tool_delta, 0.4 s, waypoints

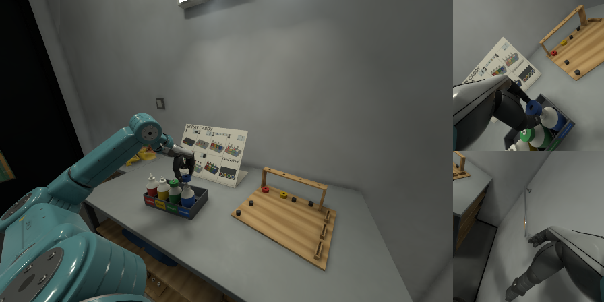R 405 140 -315, 0 100 0, 82 0 57, 96, tips 15 -12 123, 21 106 124, 4 106 125. L -149 284 489, 0 100 0, -54 0 -84, 16, tips 15 -26 124, 15 -68 125, 7 -45 64. Base. Head 55 21. Camera 451, 0 35 94, 100 0 0

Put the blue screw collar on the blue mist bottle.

R500500500t500500500i500500500m500500500 L499500511504499500485t500494499i501506499m500500501 B500500500 E499500
